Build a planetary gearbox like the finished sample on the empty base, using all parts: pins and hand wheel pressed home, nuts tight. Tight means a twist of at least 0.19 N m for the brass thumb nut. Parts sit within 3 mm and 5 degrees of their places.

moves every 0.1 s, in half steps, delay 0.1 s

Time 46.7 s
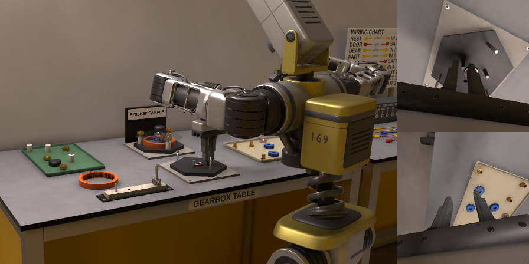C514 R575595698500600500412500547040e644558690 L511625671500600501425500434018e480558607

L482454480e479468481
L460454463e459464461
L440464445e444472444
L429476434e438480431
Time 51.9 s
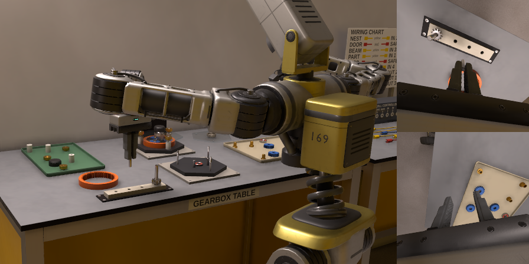C514 R575595698500600500412500547040e644558690 L457609623500600499425499434007e452550554

L567486583
L567488583
L567488583
L567488583e537490589
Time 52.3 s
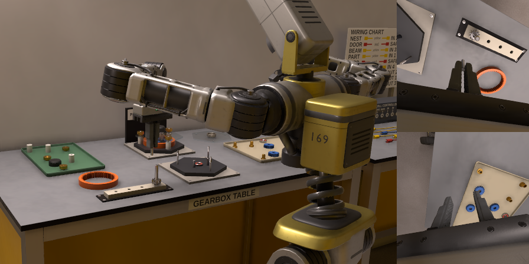C514 R575595698500600500412500547040e644558690 L472607641500600499425499434007e456548574

L567488583e544486586
L567490583
L567498583
L565508583
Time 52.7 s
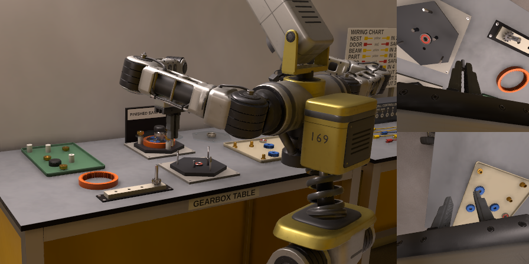C514 R575596698500600500412500547040e644558690 L486604659500600499425500434007e467547593

L561530577
L551552567
L536566546
L520566527e526534523
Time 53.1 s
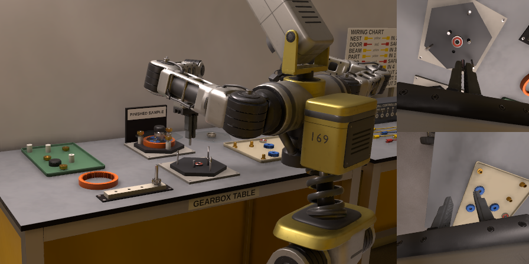C514 R575595698500600500412500547040e644558690 L498612675500600499425499434007e480554607

L506554511e513520511
L500538504e505514504
L500522500e500510500
L500510500e500506500
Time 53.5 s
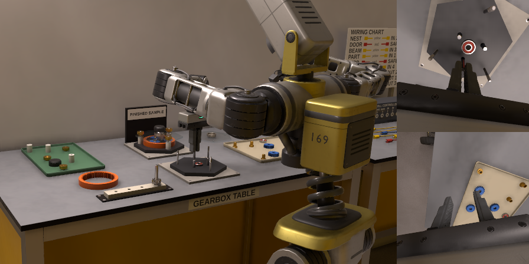C514 R575595698500600500412500547040e644559690 L500622677500600500425500434007e482557608

hold
L500500500
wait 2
L498502499
L498506499
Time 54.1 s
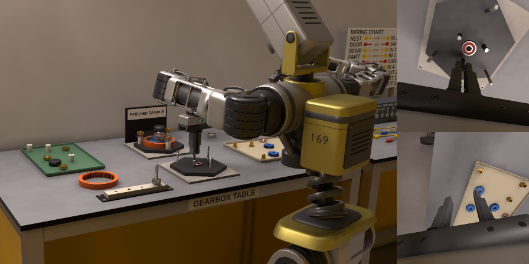C514 R575595698500600500412500547040e644559690 L500623677500600500425500434007e482558608

L497508501
L499508502500502500500
L500506500500516500500
L500506500500524500500
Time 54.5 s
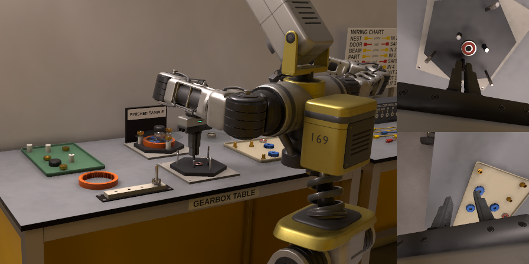C514 R575595698500600500412500547040e644559690 L500625677500600500425500434007e482559608

L500504500500506500500
L500502500500482500500
L500502500500480500500
hold
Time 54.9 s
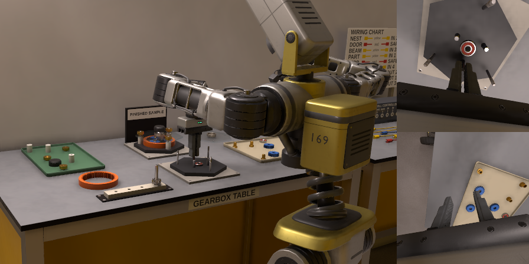C514 R575595698500600500412500547040e644559690 L500625677500600500423500437007e482559608

hold
L500508500
L500514500
L500518500
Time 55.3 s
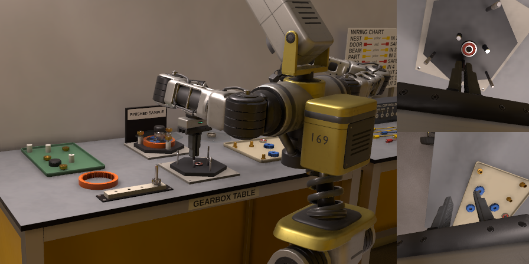C514 R575595698500600500412500547040e644559690 L500626677500600500425500434007e482560608

L500520500
L500522500
L500524500
hold
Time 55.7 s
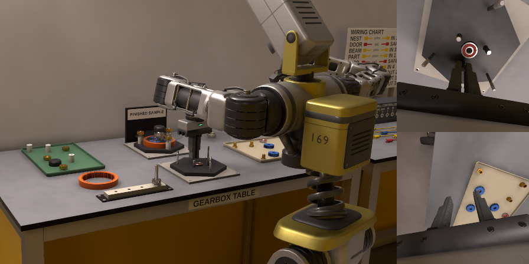C514 R575595698500600500412500547040e644559690 L500628677500600500425500434007e482561608

hold
hold
L501510498
L501504498
L501500498
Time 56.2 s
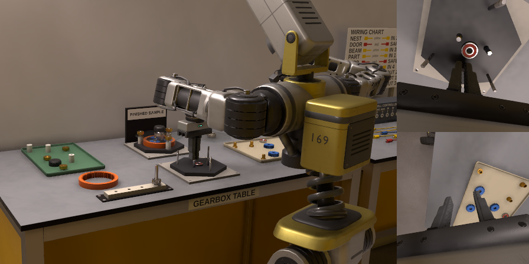C514 R575596698500600500412500547040e644559690 L500628677500600500425500434007e482561608

L501496498
L501494498
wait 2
L501494498500500500511
hold
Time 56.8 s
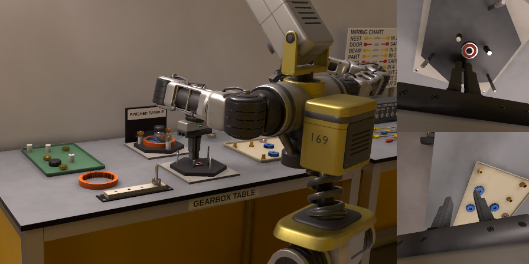C514 R575595698500600500412500547040e644559690 L500628677500600500425500434015e481561608

hold
hold
hold
hold
L500490500
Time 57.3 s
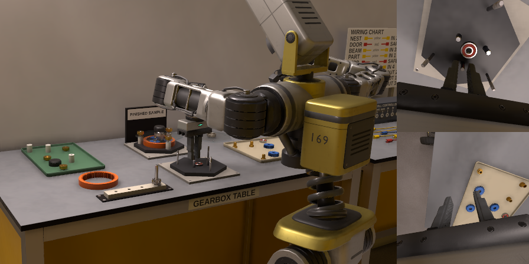C514 R575595698500600500412500547040e644559690 L500627677500600500425500434018e481561608

L500480500
L500470500
L499462497
L489448483e482462485
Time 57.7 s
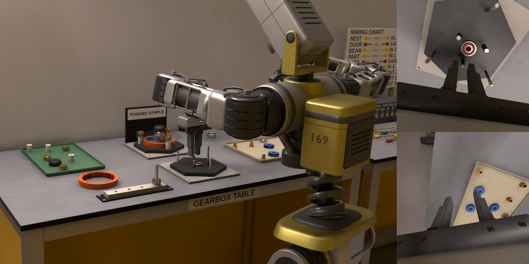C514 R575595698500600500412500547040e644559690 L500623677500600500425500434018e481559608

L479440464500500500503
L466450438
L457468417
L452480409498502499500
